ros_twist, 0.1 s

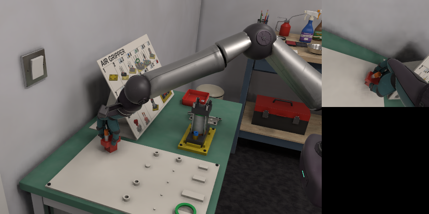R 738 154 44, -1 -2 -100, 93 -37 0, 24, tips 15 28 124, 21 66 125, 4 67 125, -13 66 122, -27 64 109. Base. Camera 344 881 588, 27 -85 -46, -94 -33 6

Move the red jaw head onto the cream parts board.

twist: {linear: {x: 0.000, y: 0.000, z: 0.000}, angular: {x: 0.00, y: 0.00, z: 0.00}}
gripper: {position: 0.009}
thumb: {thumb_x: 0.000, thumb_y: 0.000, thumb_z: 0.000}
index: {index_x: 0.000, index_y: 0.000, index_z: 0.000}
middle: {middle_x: 0.000, middle_y: 0.000, middle_z: 0.000}
ring: {ring_x: 0.000, ring_y: 0.000, ring_z: 0.000}
little: {little_x: 0.000, little_y: 0.000, little_z: 0.000}
cmd_vel: {linear: {x: 0.000, y: 0.000}, angular: {z: 0.00}}
